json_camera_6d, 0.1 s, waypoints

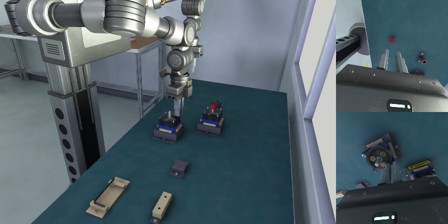R 41 0 915, -1 88 47, 53 -40 75, 7. L 108 -209 1182, -1 88 47, 85 25 -46, 20. Base. Camera 515, 1 -88 -47
{"right": {"position": [0.041, 0.000, 0.915], "rotation": [-0.848, -0.256, 0.465, 0.530, -0.397, 0.749], "gripper": 0.007}, "left": {"position": [0.108, -0.209, 1.182], "rotation": [0.529, -0.393, 0.752, 0.848, 0.253, -0.465], "gripper": 0.020}, "base": [0.000, 0.000, 0.000]}

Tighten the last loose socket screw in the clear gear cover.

{"right": {"position": [0.041, 0.000, 0.915], "rotation": [-0.015, -0.470, 0.883, 1.000, -0.003, 0.016], "gripper": 0.000}, "left": {"position": [0.108, -0.208, 1.181], "rotation": [0.530, -0.394, 0.751, 0.848, 0.257, -0.464], "gripper": 0.020}, "base": [0.000, 0.000, 0.000]}
